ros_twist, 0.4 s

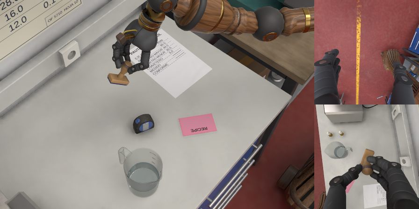R 682 -699 392, 41 -17 -90, -8 -98 15, 22, tips 0 -19 145, 23 9 144, 0 21 147, -23 14 146. L 510 688 472, 0 0 -100, 0 -100 0, 126, tips 0 76 145, 23 -74 147, 0 -74 147, -23 -74 147. Camera 1192 -163 1310, -42 -35 -84, -66 75 2

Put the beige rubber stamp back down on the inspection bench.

right_twist: {linear: {x: -0.017, y: 0.029, z: -0.040}, angular: {x: 0.09, y: -0.07, z: -0.28}}
right_gripper: {position: 0.007}
right_thumb: {thumb_x: 0.000, thumb_y: 0.000, thumb_z: 0.000}
right_index: {index_x: 0.000, index_y: 0.000, index_z: 0.000}
right_middle: {middle_x: 0.000, middle_y: 0.000, middle_z: 0.000}
right_ring: {ring_x: 0.000, ring_y: 0.000, ring_z: 0.000}
left_twist: {linear: {x: 0.000, y: 0.000, z: 0.000}, angular: {x: 0.00, y: 0.00, z: 0.00}}
left_gripper: {position: 0.126}
left_thumb: {thumb_x: 0.000, thumb_y: 0.000, thumb_z: 0.000}
left_index: {index_x: 0.000, index_y: 0.000, index_z: 0.000}
left_middle: {middle_x: 0.000, middle_y: 0.000, middle_z: 0.000}
left_ring: {ring_x: 0.000, ring_y: 0.000, ring_z: 0.000}
